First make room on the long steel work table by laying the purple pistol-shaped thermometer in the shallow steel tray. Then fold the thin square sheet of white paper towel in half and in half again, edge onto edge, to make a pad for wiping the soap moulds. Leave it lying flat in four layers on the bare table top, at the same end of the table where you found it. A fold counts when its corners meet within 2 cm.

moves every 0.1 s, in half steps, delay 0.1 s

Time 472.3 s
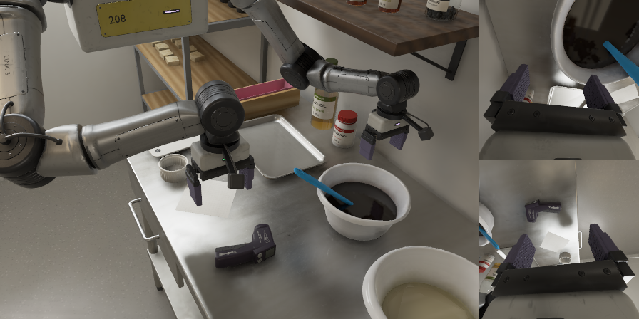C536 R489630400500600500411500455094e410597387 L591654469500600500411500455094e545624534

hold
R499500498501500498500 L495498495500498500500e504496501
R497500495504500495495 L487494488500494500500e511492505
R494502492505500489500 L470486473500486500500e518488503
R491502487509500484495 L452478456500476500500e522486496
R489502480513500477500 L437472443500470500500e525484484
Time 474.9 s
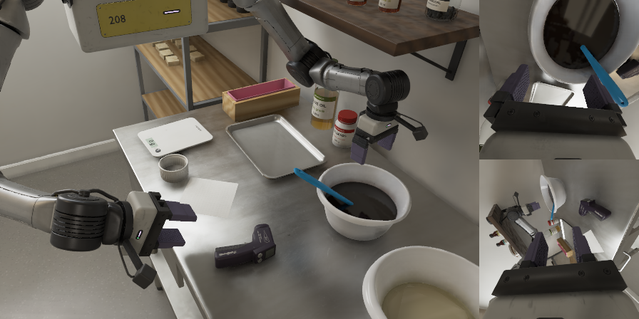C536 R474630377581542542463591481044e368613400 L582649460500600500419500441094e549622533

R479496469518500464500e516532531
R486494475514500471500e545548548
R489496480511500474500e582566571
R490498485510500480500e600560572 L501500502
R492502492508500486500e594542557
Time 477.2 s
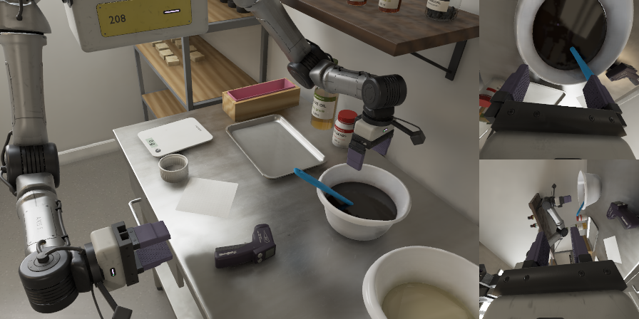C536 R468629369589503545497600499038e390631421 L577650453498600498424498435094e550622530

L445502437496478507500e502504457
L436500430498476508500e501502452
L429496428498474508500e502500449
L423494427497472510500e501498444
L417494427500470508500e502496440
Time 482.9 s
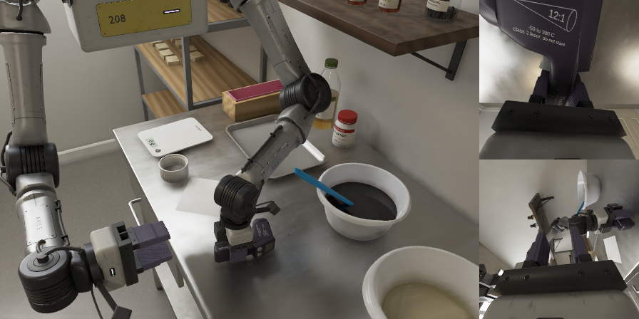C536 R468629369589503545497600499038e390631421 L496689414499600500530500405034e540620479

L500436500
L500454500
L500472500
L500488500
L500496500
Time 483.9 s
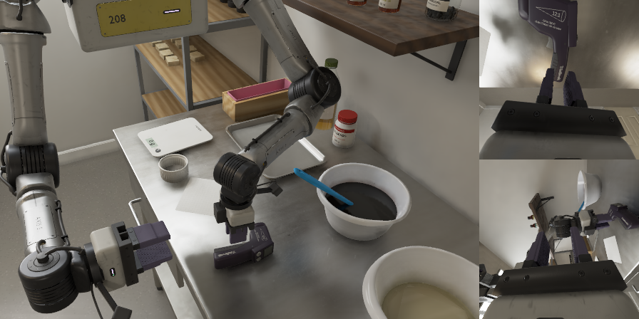C536 R468629369589503545497600498038e390631421 L496676414499600500530500405021e545616479

L496528499
L492544500
L494556498498498499500e480514497
L496562499
L498556499
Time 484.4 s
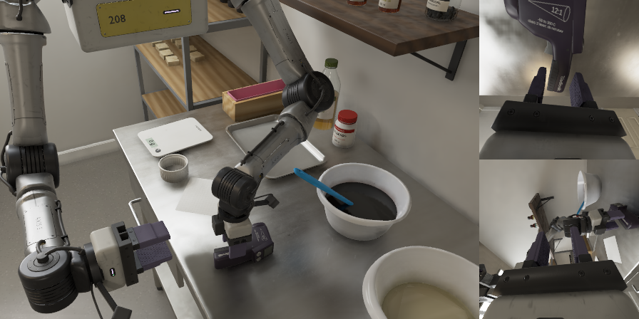C536 R468629369589503545497600498038e390631421 L495687414499600500531500405047e541619479

L498546499500500500500
L500534500
L500516500
hold
L502500501
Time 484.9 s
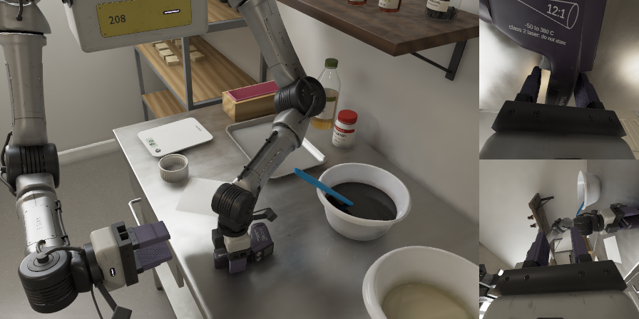C536 R468629369589503545497600498038e390631421 L495696414499600500531500405058e536622479

L502500501500500500460
L500500500500500500460
L500500500500500500460
L500500500500500500460
L500500500500500500460
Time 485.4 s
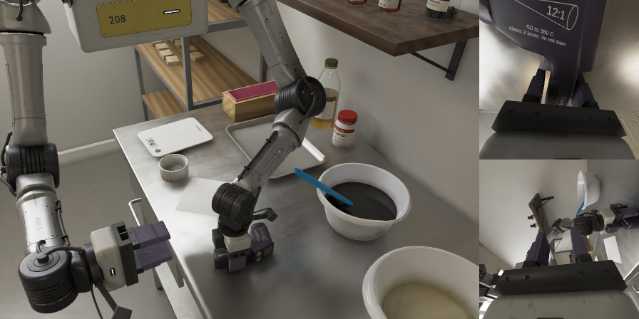C536 R468629369589503545497600498038e390631421 L495696414499600500531500405045e536622479

L500500500500500500464
hold
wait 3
L500490500
L500476500
L501454498
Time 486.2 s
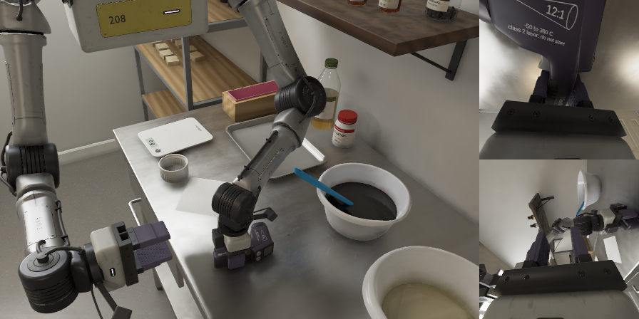C536 R468629369589503545497600498038e390631421 L495695414499600500530500405033e537622479

L501434498e526480495
L500426500e529476493
L502430501e524480494
L500448500e516486494
L500468500
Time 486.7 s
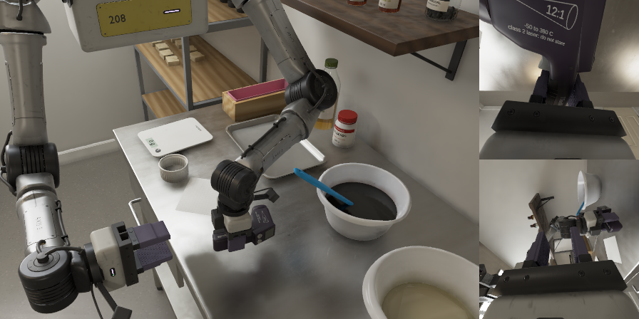C536 R468629369589503545497600498038e390631421 L495681414499600499531499405033e543617478

L500486500
hold
hold
B497500500
L500498500 B490500500
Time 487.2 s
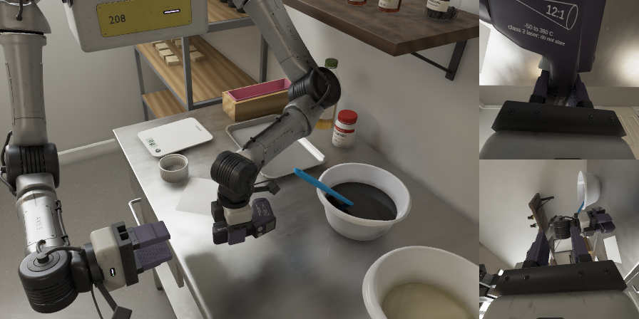C536 R468629369589503545497600498038e390631421 L495675414499600500530500405033e544616478

B479500500
B468500500
B458500500
B450500501
B443499501
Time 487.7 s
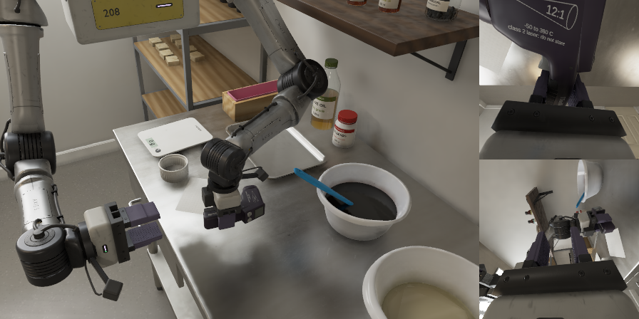C536 R461629383589503546497600498038e384631432 L488675428499600500530500405033e539616490

B438499500
B436500500
L502500501501500498500 B435500500
B435500500
L498498499 B438500500
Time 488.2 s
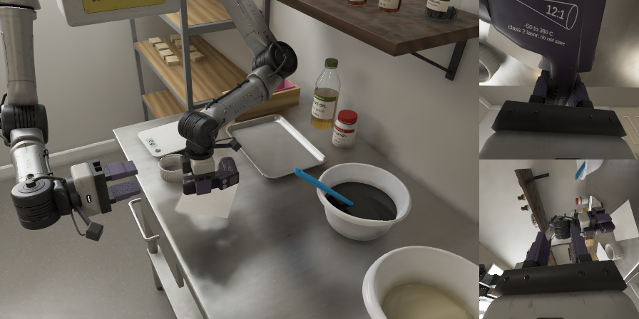C536 R445629414589503546497600498038e369631462 L472675459500600500531500405033e523616520

B442500501
B449500501
B457500500
B466500500
B476500500
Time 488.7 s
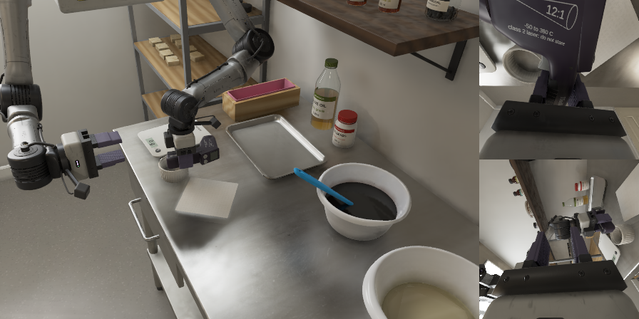C536 R432629440589503546497600499038e355631489 L459675485500600500531500405033e509616547

B487500500
hold
hold
hold
hold
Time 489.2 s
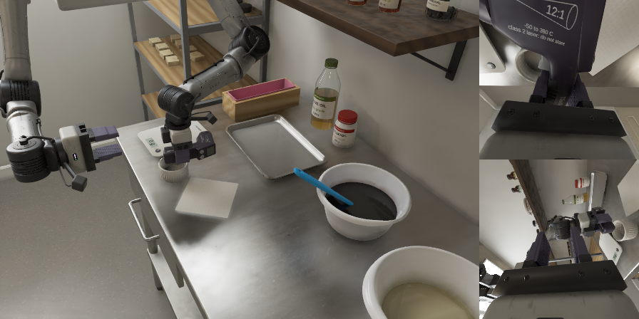C536 R430629443589503546497600498038e352631495 L457675488500600500531500405033e506616553

hold
hold
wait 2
R500502500 L500498500
R500506500e500506500 Le502504499
R500510500e500512500
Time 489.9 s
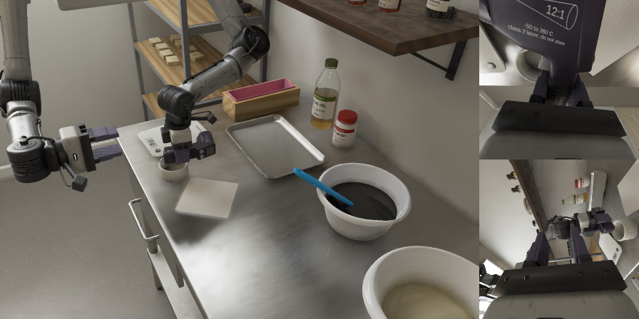C536 R430629443589503546497600498038e352631495 L457675489500600500531500405033e506616553

R500512500e500514500 Le504510499
R500514500e500516500 Le505510497
R500518500e500520500 Le507514498
R500522500e500522500 L500498500e507516498
R500526500e500524500 Le507518498
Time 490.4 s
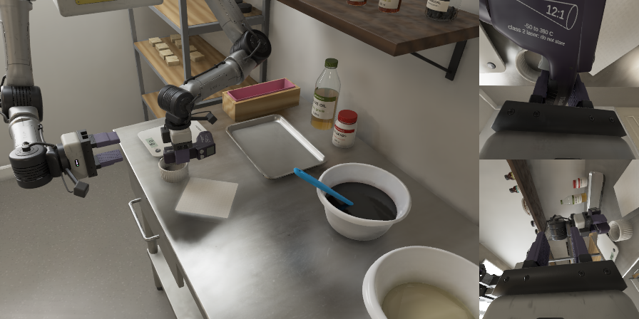C536 R430633444589503546497600498038e352635495 L457675489500600499531500405033e507619553

R500528500e500528500 Le507520496
R500530500e500532500 Le507522496
R500532500e500534500 Le508524494
R500534500e500536500 Le508524494
R500536500e500538500 Le508526494
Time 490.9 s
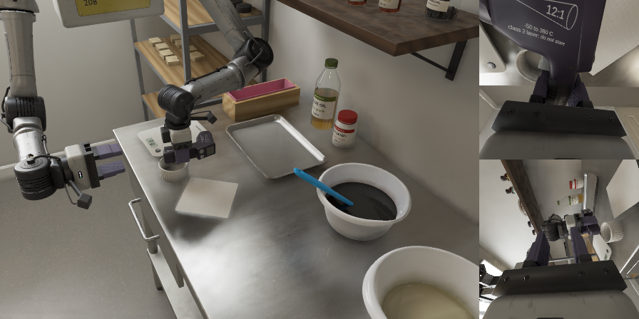C536 R430641444589503546497600498038e352643495 L457674489500600499531500405033e509625552

R500538500e500538500 Le508528492
R500540500e500540500 L500498500e508528492
R500542500e500540500 Le507528490
R501544498e500540500 Le507528491
R500544500e500540500 Le507528490
